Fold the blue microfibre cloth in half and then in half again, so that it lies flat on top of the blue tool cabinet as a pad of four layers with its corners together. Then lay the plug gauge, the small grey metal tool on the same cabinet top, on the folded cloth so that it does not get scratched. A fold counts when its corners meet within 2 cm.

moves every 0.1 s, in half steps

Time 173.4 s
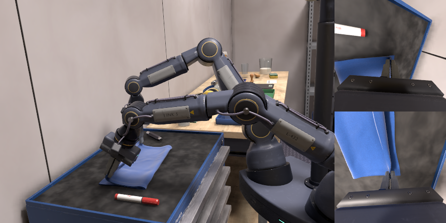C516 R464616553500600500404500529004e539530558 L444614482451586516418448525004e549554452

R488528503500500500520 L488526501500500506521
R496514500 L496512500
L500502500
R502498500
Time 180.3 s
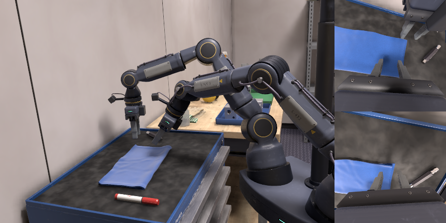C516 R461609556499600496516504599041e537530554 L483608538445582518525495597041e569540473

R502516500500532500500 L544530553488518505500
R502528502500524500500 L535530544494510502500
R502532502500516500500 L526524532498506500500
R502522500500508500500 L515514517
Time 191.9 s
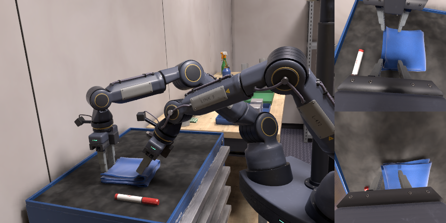C516 R444609490500600500530500595046e515544522 L472608482445582518530500595046e569532438

R504450504 L502450504
R504458504 L504458506
R504476502 L504476502
hold
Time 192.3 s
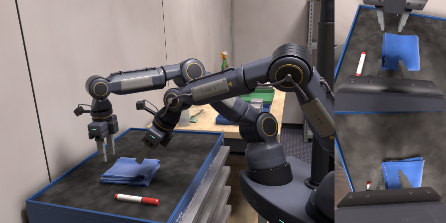C516 R444602491500600500530500595046e516543522 L472601483445582518530500595046e571530437

R502498498
hold
R504498504 L504498498
R514498529500508500500 L517494491500500498500
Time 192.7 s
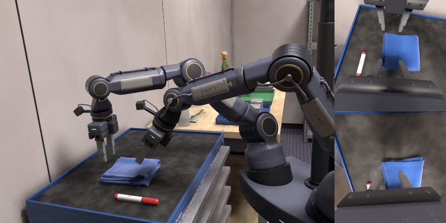C516 R444602492500600500531500595046e516543522 L473601482445582518530500595046e571530437

R524498556500514500500 L531488482498500496500
R532496576500518502500 L540486477498500496500
R532498586500522500500 L544486475498500494500
R534498586500522500500 L544486473498500494500
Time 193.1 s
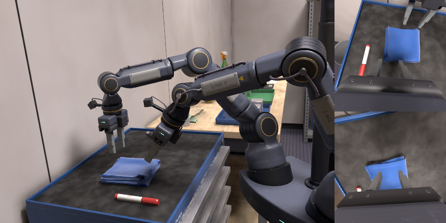C516 R451602509500600500545500589046e524536533 L481598477449584516530500595046e577527433

R534498586500522500503 L544486471498500494500
R535496588500522500500 L546486473499500492500
R535496588500520500500 L544484473499500492500
R535498588502520500500 L544484473498500494500
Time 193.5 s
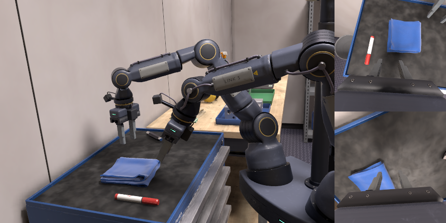C516 R458602529500600500559500581049e533530543 L490595471453587515530499595046e584524428

R534498586502522500504 L544486473498500494500
R535498588500522500500 L544486471498500494500
R532496586500520500500 L544484471498500494500
R533496588500522500500 L546484473498500494500
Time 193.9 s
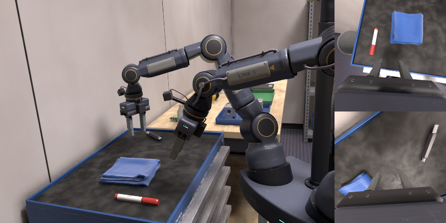C516 R465602548500600500571500570050e541527550 L500592465456589514530500595046e593521424

R534498586500522500500 L546486473497500492500
R535500588502520500500 L544486473497500492500
R532504586502520500500 L544486473500500494500
R528514586500516500500 L546484473500500494500
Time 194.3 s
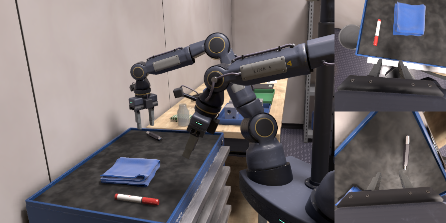C516 R471603568500600500581500558050e546525554 L509589459461591513530499595046e601520420

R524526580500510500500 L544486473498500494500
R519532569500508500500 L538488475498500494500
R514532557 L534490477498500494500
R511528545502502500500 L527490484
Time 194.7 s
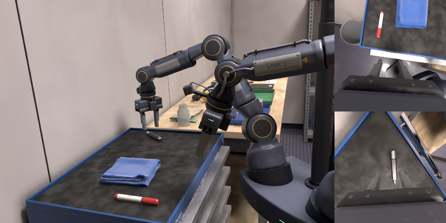C516 R475610583500600500584500554050e545527557 L517587454465593511530500595046e608519418

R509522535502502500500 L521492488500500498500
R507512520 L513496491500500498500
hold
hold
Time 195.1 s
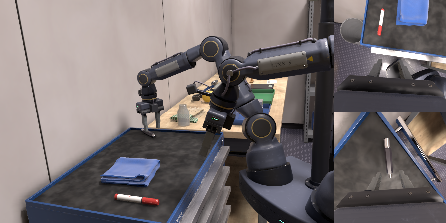C516 R475613586500600500585500553050e544528558 L519586453465593511530500595046e611519417

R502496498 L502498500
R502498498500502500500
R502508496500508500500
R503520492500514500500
